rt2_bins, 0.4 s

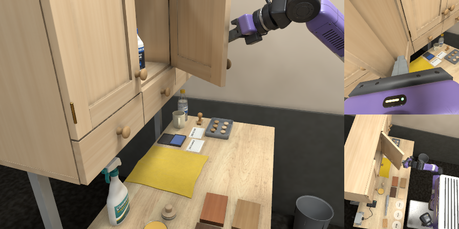R 795 -375 1558, 84 -29 -47, -39 -91 -15, 0. Camera 634 450 1722, 32 -84 -44, -94 -34 -2

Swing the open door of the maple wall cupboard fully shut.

0 184 165 128 114 144 140 254
